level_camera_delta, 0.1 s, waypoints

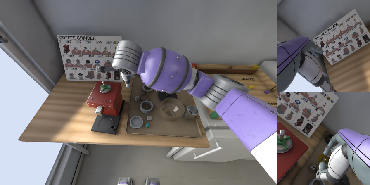R -48 364 354, 0 100 -1, -4 1 100, 11, tips 18 28 107, 18 64 109, 6 44 63, -10 43 56. L -441 169 292, 0 100 9, -3 9 -100, 96, tips 15 12 123, 21 -106 124, 4 -106 125, -13 -107 122. Base. Head 1 51. Camera 580, 0 78 63, 100 0 0

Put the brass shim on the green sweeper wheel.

R393471499501479500489t500503498i501495497m500500502r500500501 L500501500499500500500 B500500500 E498498
